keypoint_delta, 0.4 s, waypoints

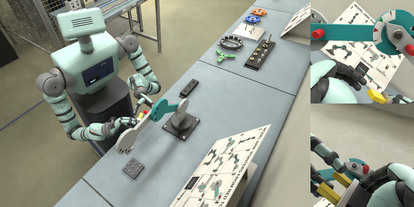R -121 686 489, 98 18 -10, 17 -98 -13, 31, tips 13 17 104, 18 60 105, 3 60 106. L -98 678 537, -33 7 -94, -94 -15 31, 50, tips 13 -8 105, 18 -70 106, 3 -71 106. Base. Camera 831, -5 75 66, 100 6 0

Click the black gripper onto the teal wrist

R498498493496497484496526499t501521495i499487496m500492498 L525456529495491505484497503t500500500i500500500m500500500 B500500500
